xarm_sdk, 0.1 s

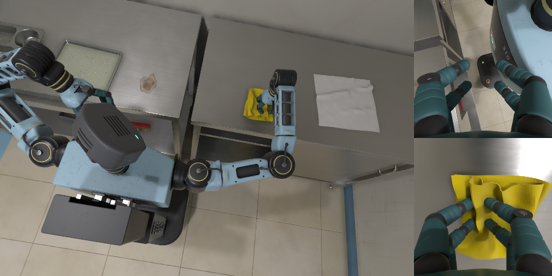R 450 -481 919, 0 0 -100, -9 100 0, 12, tips 19 -19 131, 19 9 132, -19 10 131, -19 -19 131. L 193 80 1141, -15 -56 -82, -96 26 0, 36, tips 19 26 131, 19 -26 131, -19 -26 131, -19 26 131. Camera -83 -220 1822, 36 -3 -93, 16 -98 9
right.set_servo_cartesian([450.4, -480.6, 918.6, -179.8, -0.3, -174.9])
right.set_gripper_position(92)
right.move_thumb(18.5, -19.1, 130.8)
right.move_index(18.6, 9.2, 131.7)
right.move_middle(-18.6, 9.7, 131.4)
right.move_ring(-18.6, -18.9, 131.2)
left.set_servo_cartesian([192.8, 79.6, 1141.3, -179.8, -35.2, -105.4])
left.set_gripper_position(272)
left.move_thumb(18.6, 25.8, 130.9)
left.move_index(18.6, -26.1, 131.0)
left.move_middle(-18.6, -25.9, 131.1)
left.move_ring(-18.6, 26.1, 131.2)

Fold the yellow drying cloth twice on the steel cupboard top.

right.set_servo_cartesian([451.1, -481.3, 915.1, -179.9, -0.4, -174.8])
right.set_gripper_position(49)
right.move_thumb(18.5, -19.2, 130.9)
right.move_index(18.6, 2.7, 131.2)
right.move_middle(-18.6, 3.8, 131.4)
right.move_ring(-18.6, -18.7, 131.3)
left.set_servo_cartesian([193.4, 78.7, 1141.2, -179.8, -35.2, -105.4])
left.set_gripper_position(271)
left.move_thumb(18.6, 25.5, 131.2)
left.move_index(18.6, -26.5, 131.4)
left.move_middle(-18.6, -26.2, 131.1)
left.move_ring(-18.6, 26.4, 131.3)
